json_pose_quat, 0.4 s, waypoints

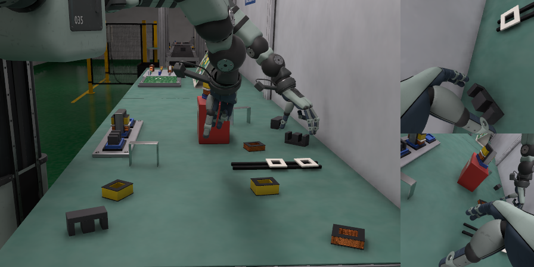R 402 22 122, -21 1 -98, 3 100 0, 81, tips 13 -8 104, 20 87 105, 5 87 106, -8 34 55. L 591 369 48, 0 0 -100, -91 42 0, 81, tips 13 9 104, 20 -86 105, 5 -87 106, -9 -34 55. Base. Camera 568 -831 342, -21 94 -26, 98 22 1
{"right": {"position": [0.402, 0.022, 0.122], "rotation": [0.104, -0.017, -0.994, -0.001], "gripper": 0.081, "thumb": [0.013, -0.008, 0.104], "index": [0.020, 0.087, 0.105], "middle": [0.005, 0.087, 0.106], "ring": [-0.008, 0.034, 0.055]}, "left": {"position": [0.591, 0.369, 0.048], "rotation": [0.001, 0.537, -0.844, 0.001], "gripper": 0.081, "thumb": [0.013, 0.009, 0.104], "index": [0.020, -0.086, 0.105], "middle": [0.005, -0.087, 0.106], "ring": [-0.009, -0.034, 0.055]}, "base": [0.000, 0.000, 0.000]}

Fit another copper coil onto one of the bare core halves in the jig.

{"right": {"position": [0.446, -0.014, 0.111], "rotation": [0.092, -0.132, -0.987, -0.011], "gripper": 0.070, "thumb": [0.013, 0.000, 0.105], "index": [0.020, 0.082, 0.105], "middle": [0.005, 0.083, 0.106]}, "left": {"position": [0.592, 0.369, 0.028], "gripper": 0.057, "thumb": [0.013, -0.003, 0.105], "index": [0.020, -0.073, 0.105], "middle": [0.005, -0.071, 0.106]}}
